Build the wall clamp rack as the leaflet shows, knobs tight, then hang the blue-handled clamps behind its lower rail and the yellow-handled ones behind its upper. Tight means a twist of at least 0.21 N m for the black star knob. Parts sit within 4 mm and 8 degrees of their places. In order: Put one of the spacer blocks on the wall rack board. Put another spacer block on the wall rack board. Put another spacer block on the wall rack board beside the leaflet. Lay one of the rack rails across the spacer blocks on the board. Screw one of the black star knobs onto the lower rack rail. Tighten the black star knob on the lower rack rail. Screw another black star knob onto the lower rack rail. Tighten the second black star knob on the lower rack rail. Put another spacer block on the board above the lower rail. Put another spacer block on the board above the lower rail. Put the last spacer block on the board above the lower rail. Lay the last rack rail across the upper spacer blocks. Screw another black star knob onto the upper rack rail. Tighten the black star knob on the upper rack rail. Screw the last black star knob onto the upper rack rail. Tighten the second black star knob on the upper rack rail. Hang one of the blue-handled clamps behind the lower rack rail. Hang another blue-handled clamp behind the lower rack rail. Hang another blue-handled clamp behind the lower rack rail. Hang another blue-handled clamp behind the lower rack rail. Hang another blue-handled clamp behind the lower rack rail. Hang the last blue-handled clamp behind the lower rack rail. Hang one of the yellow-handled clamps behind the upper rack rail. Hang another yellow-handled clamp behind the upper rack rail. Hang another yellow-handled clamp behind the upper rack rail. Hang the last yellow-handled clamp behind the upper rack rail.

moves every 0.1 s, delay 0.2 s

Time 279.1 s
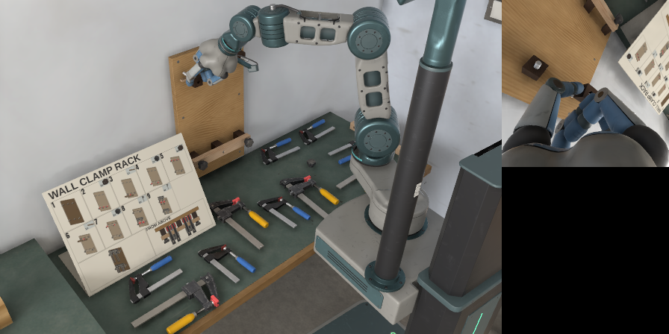C538 R463675575448576539431488429025t500483658i477500595m500527662r516500624e566624532

R497500504502500502500
R496500504503500503500
R497500504
R497500504502500502500
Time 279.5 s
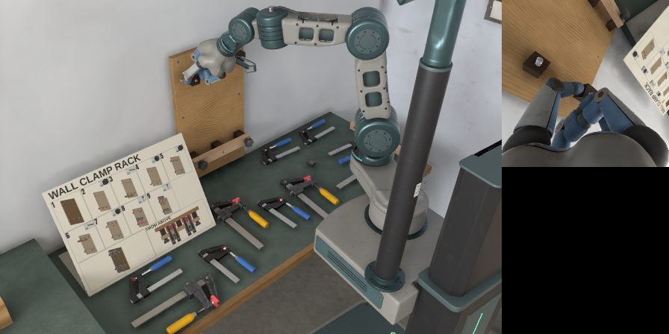C538 R461675577445573541431489428025t500483658i477500595m500527662r516500624e566624533

R496500504503500502500
R496501504503500502500
R496500504502500502500
R498500504501500502500
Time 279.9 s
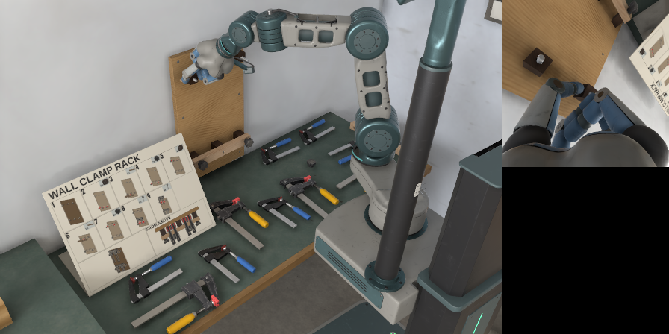C538 R460675579443569544432489428025t500483658i477500595m500527662r516500624e565624533

R499500502
R499500501
R498500502
R498500503
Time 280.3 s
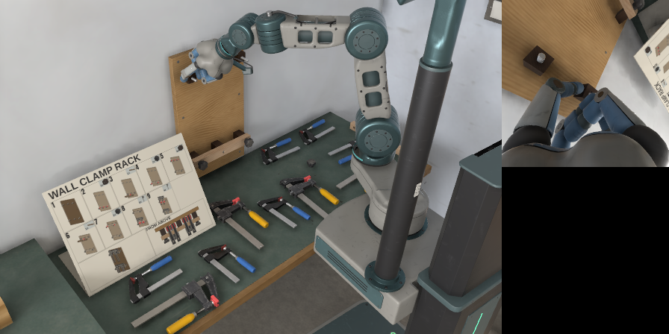C538 R459675580442568544432489428025t500483658i477500595m500527662r516500624e565624533

R498500503
R498500502
R498499502e498504502
Re498504502
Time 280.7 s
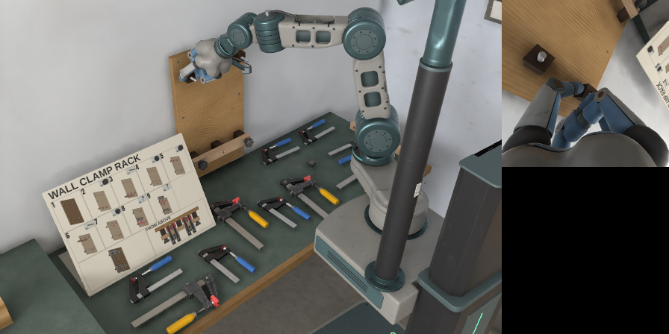C538 R458675581442568544432489428025t500483658i477500595m500527662r516500624e564624533

R499500502
hold
R498500501
R499500502
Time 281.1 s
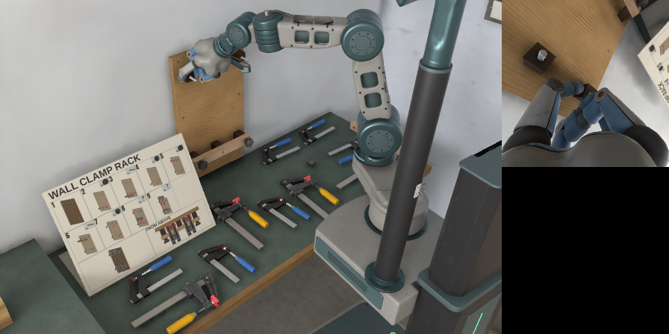C538 R457675582442568544432489428025t500483658i477500595m500527662r516500624e563625534

R499500502
hold
hold
hold
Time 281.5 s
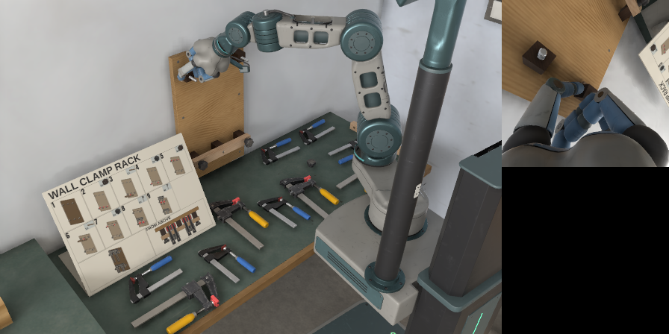C538 R457675582442568544432489428025t500483658i477500595m500527662r516500624e563625534

Rt500496499m500504500
hold
Rt500496499m500504500
Rt500495501m500503500
Rm500503500
Rm500503500
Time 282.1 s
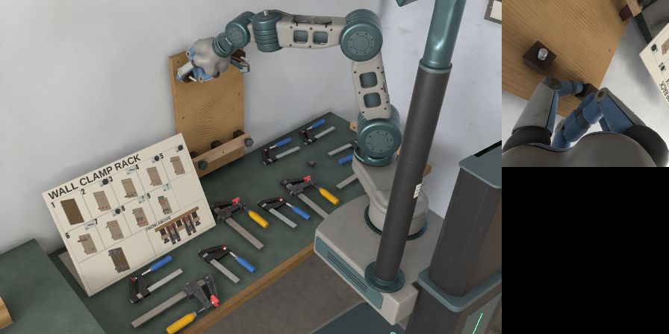C538 R457675582442568544432489428034t500478657i477500595m500531662r516500624e563625534

Rm500503499
Rm500503500
Rm500503499
Rm500503499
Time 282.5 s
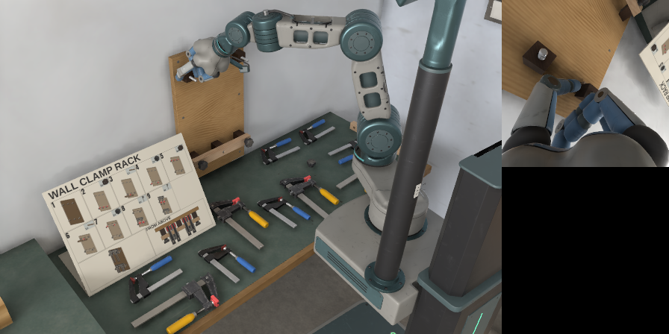C538 R457675582442568544432489428040t500476658i477500595m500535662r516500624e563625534

Rm500503499
Rm500502499
R501499499m500500499
R505494493m500499499
R512488486m500498499
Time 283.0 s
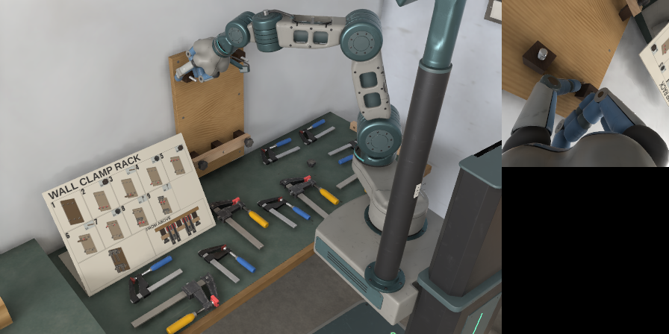C538 R457675582442568544432489428043t500476658i477500595m500537660r516500624e563625534

R524487476m500498499
R534490471500502500500m500498499
R537495477497507500500m500498499
R534500487494511499500m500498499
